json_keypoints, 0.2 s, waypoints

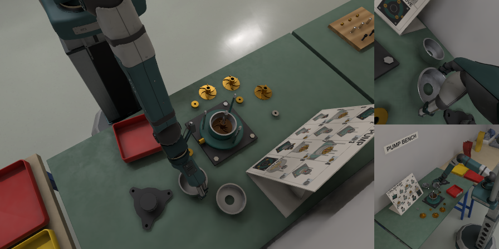R 682 79 34, 0 -3 -100, 99 14 0, 92, tips 15 -8 124, 22 99 125, 4 99 126. Base. Camera 841 -34 837, -39 22 -89, 48 88 0
{"arm": {"points": [681.5, 82.6, 153.7, 626.5, 70.9, 33.9, 737.1, 87.0, 33.7], "thumb": [15.2, -7.6, 123.5], "index": [21.8, 99.4, 124.6], "middle": [4.3, 98.8, 125.5]}, "base": [0.0, 0.0, 0.000]}

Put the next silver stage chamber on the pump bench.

{"arm": {"points": [680.8, 83.0, 151.9, 633.4, 72.5, 32.0, 729.1, 86.7, 32.0], "thumb": [16.4, 29.4, 124.5], "index": [20.4, 70.4, 125.8], "middle": [4.8, 82.8, 124.5]}}
